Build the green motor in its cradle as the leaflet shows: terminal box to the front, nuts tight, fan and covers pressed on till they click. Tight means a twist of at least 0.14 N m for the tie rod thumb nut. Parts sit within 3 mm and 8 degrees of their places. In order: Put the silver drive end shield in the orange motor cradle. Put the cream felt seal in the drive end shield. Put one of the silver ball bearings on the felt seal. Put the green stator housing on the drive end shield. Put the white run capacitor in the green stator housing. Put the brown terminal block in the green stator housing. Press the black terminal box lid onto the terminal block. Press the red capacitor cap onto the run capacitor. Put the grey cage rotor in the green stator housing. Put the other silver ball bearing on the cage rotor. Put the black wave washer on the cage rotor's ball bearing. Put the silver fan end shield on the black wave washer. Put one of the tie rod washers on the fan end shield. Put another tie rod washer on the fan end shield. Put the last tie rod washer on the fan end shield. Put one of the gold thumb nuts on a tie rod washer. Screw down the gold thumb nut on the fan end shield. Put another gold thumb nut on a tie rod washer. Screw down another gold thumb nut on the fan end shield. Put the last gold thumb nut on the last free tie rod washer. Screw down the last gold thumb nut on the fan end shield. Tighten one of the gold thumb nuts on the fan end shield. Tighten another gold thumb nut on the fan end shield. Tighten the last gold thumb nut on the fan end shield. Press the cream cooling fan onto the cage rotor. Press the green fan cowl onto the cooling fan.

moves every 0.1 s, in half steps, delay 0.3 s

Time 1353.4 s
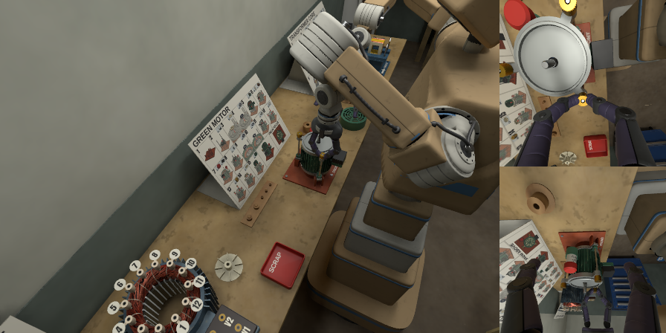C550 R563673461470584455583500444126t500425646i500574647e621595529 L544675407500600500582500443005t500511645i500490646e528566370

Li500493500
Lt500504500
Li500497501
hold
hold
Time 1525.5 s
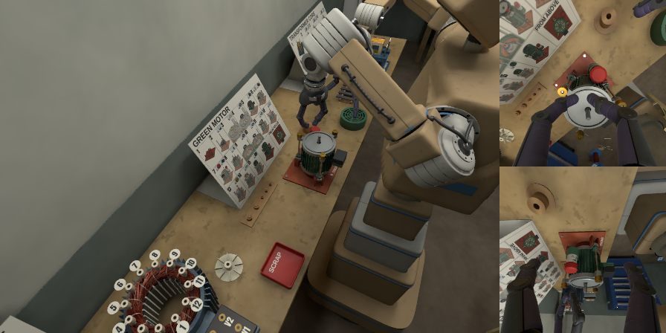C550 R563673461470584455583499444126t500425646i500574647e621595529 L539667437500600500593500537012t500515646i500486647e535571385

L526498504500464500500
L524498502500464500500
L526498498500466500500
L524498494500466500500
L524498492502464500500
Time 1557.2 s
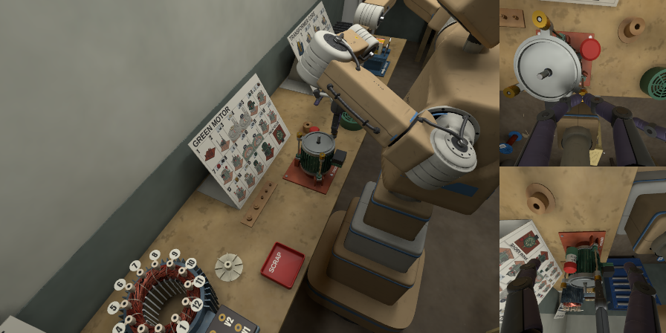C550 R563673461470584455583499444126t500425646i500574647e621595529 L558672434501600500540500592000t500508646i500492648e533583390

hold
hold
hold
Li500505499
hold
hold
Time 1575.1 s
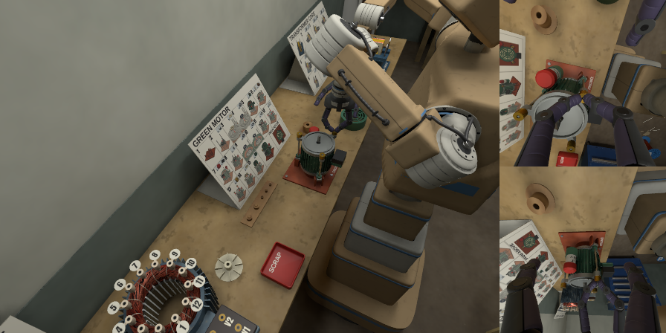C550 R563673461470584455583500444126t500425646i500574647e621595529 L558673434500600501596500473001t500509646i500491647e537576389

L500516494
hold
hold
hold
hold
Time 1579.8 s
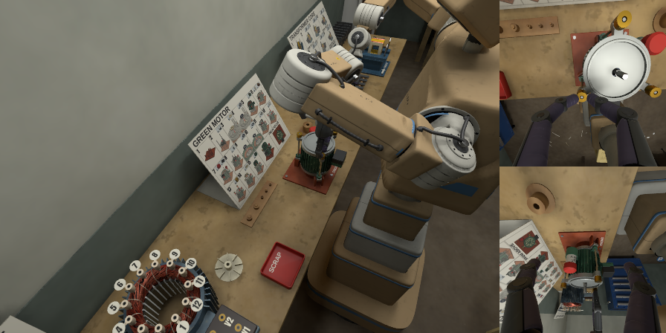C550 R563673461470584455583500444126t500425646i500574647e621595529 L543672408501600500552499586012t500515646i500486647e517579366

hold
hold
hold
hold
hold
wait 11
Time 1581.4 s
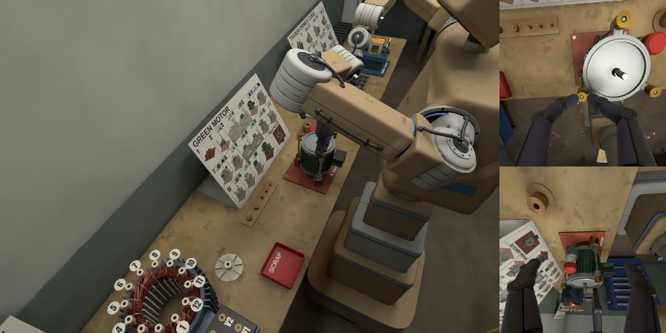C550 R563673461470584455583499444126t500425646i500574647e621595529 L543672408501600500552499585012t500515646i500486647e518579366

hold
hold
hold
hold
hold
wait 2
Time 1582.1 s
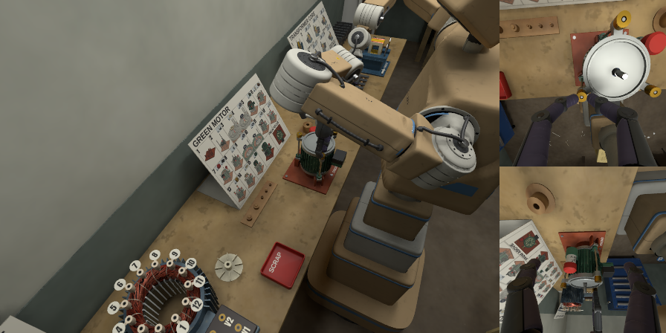C550 R563673461470584455583499444126t500425646i500574647e621595529 L543672408501600500552499585012t500515646i500486647e518579366

hold
hold
hold
hold
hold
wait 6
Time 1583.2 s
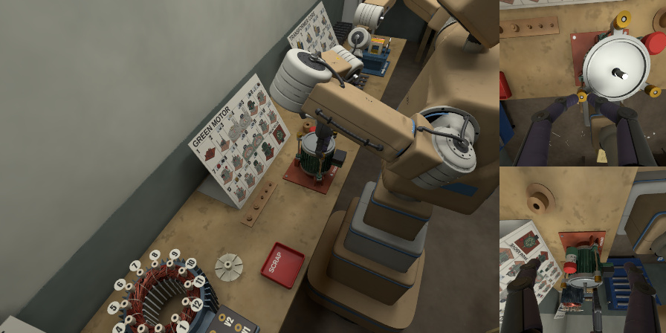C550 R563673461470584455583499444126t500425646i500574647e621595529 L543672408501600500552499585012t500515646i500486647e518579366

hold
hold
hold
hold
hold
hold
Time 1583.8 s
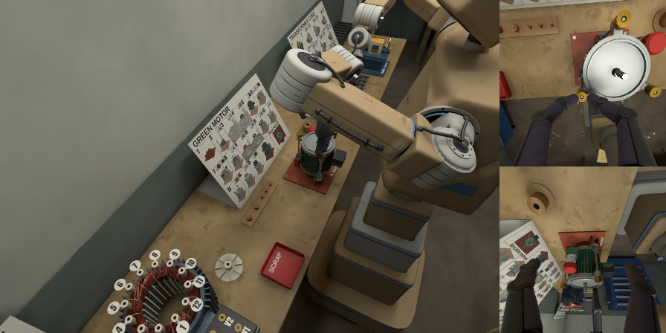C550 R563673461470584455583499444126t500425646i500574647e621595529 L543672408501600500552499585012t500515646i500486647e518579366

hold
hold
hold
hold
hold
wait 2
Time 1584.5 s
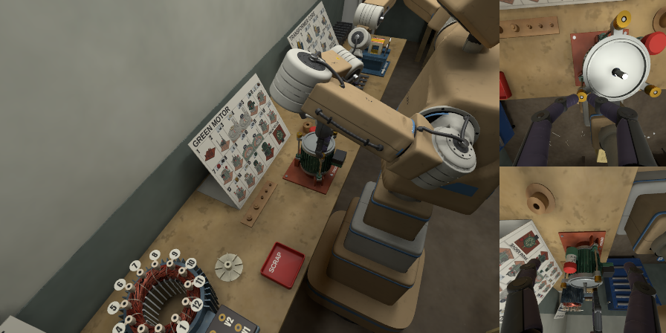C550 R563673461470584455583499444126t500425646i500574647e621595529 L543672408501600500552499585012t500515646i500486647e518579366

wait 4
L502498496
hold
hold
L502498496
hold
hold
hold
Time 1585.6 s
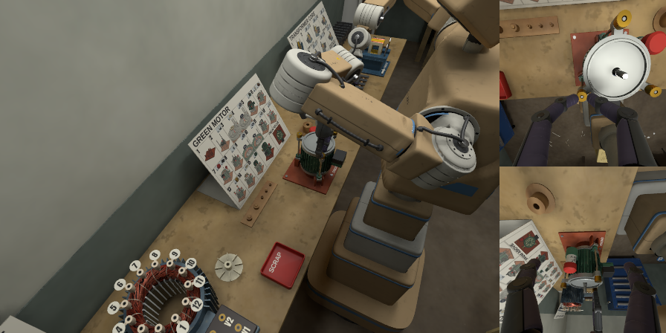C550 R563673461470584455583499444126t500425646i500574647e621595529 L543672408501600500552499585012t500515646i500486647e517579366

hold
Lt500499500i500501500
Lt500494500i500506500
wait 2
Li500504499
Li500504499
Li500504499
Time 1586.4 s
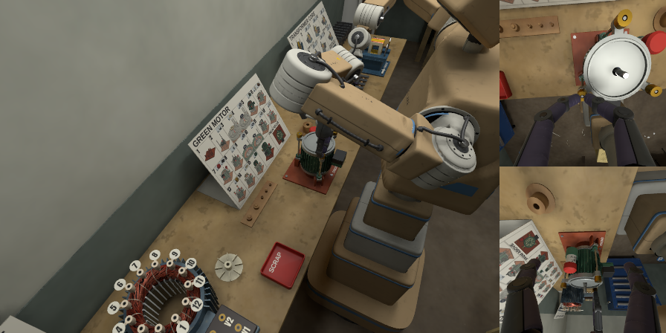C550 R563673461470584455583500444126t500425646i500574647e621595529 L543672407501600500552499585003t500509646i500490647e517579366

hold
Li500504499
hold
hold
hold
Li500503499
Li500502499
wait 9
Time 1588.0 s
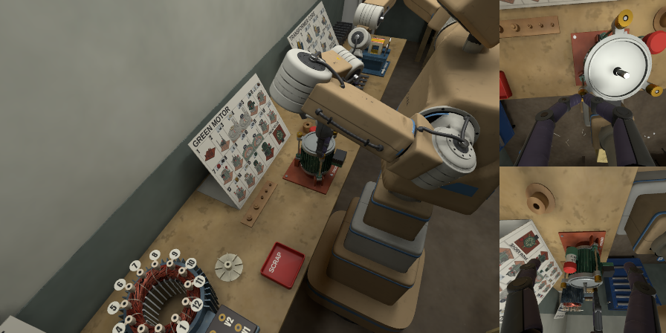C550 R563673461470584455583500444126t500425646i500574647e621595529 L543672407501600500552499585001t500509646i500491647e517579366

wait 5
L502502498
L502506500
L502508500
L502510498
L502514496500506500500i500504499
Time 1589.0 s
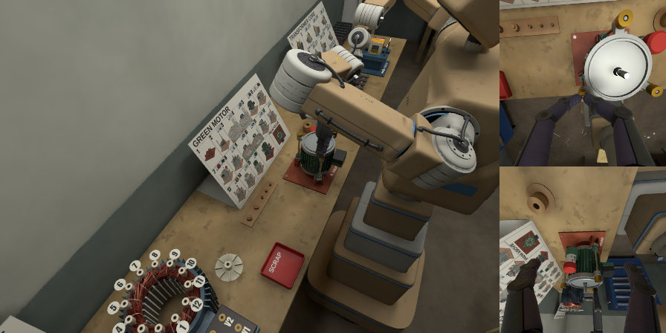C550 R563673461470584455583500444126t500425646i500574647e621595529 L543672408501600500552499586001t500508646i500490647e517579366

L502516496500512500500
L500518496500522500500
L500518496500534500500t500501501i500504500e500506504
L500518496500556500500t500501502e502502504
R500498498 L500498498500500500500i500504501
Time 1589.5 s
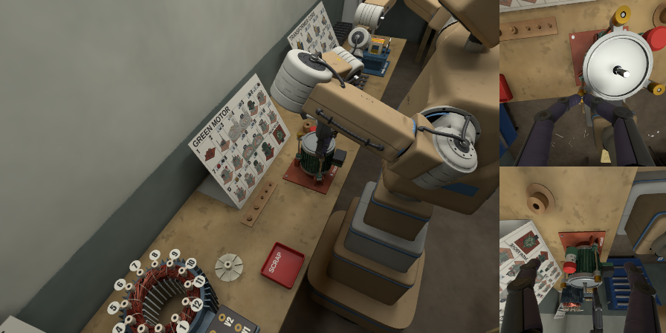C550 R563673461470584455583500444126t500425646i500574647e621595529 L544673408501600500556500583002t500508645i500490646e517580366

hold
hold
Lt500500499i500504499
Li500503498
hold
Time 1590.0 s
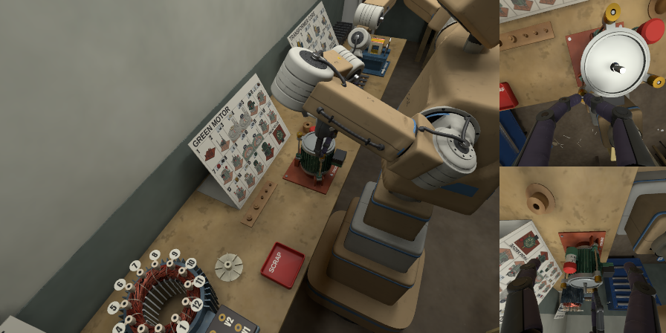C550 R563673461470584455583499444126t500425646i500574647e621595529 L543672408500600500563500577002t500509647i500491648e518578366

hold
hold
Lt500500501
Li500503500
hold
hold
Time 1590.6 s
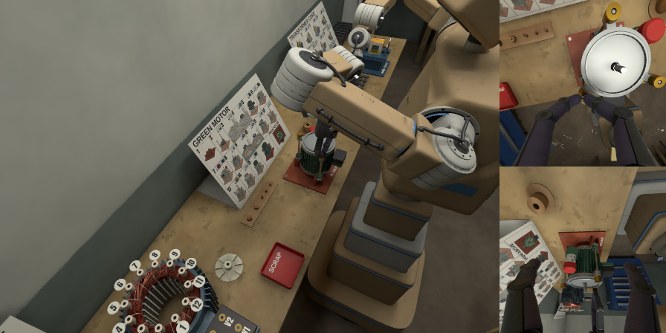C550 R563673461470584455583500444126t500425646i500574647e621595529 L543672408500600500563500577002t500509646i500490647e518579366

Lt500501500i500500499
L500508498t500506500i500495499
hold
L500502496
L500496496
L502492496
L502492496
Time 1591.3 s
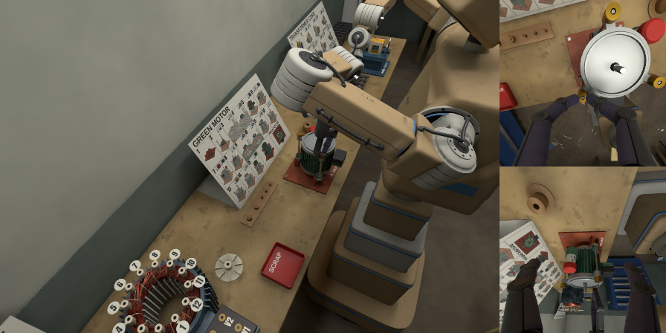C550 R563673461470584455583499444126t500425646i500574647e621595529 L543673408501600500564500577012t500515646i500486646e518579366

hold
hold
hold
L500494498500496500500
L500492498500492500500
hold
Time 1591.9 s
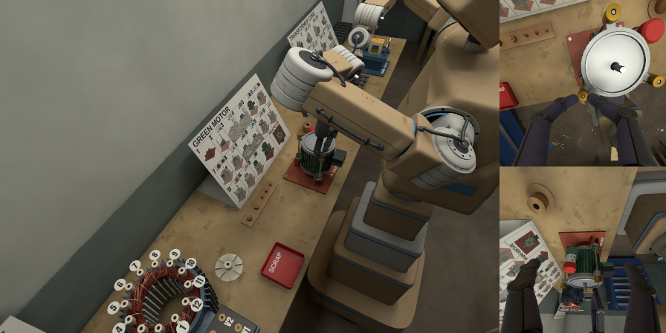C550 R563673461470584455583500444126t500425646i500574647e621595529 L543672407500600500563500577013t500515646i500486646e518578366

hold
L502498498
hold
Lt500494500i500506501
hold
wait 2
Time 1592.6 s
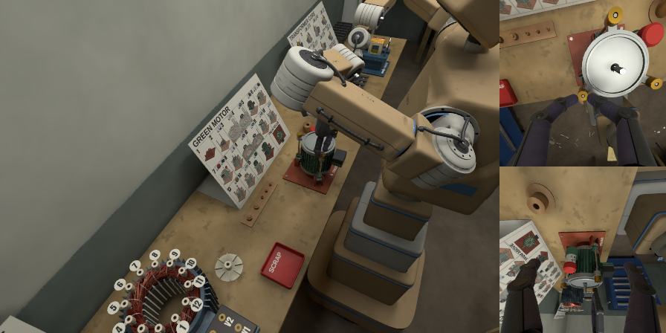C550 R563673461470584455583499444126t500425646i500574647e621595529 L543671408500600500561500580010t500513646i500486646e518578366

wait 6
L500500498
L500504498
L502508498
L502510498
L502512498502508500500i500501500
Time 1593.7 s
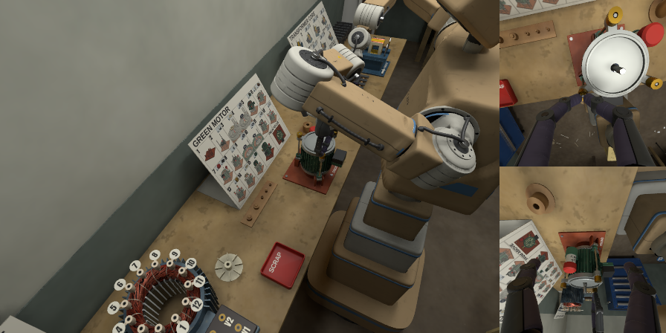C550 R563673461470584455583500444126t500425646i500574647e621595529 L543671408500600500561500580001t500509646i500491647e518578366

L502514496500516500500
L502514494500526500500
L502514494500538500500
L502514496500558500500i500503500
L502514496500572500500
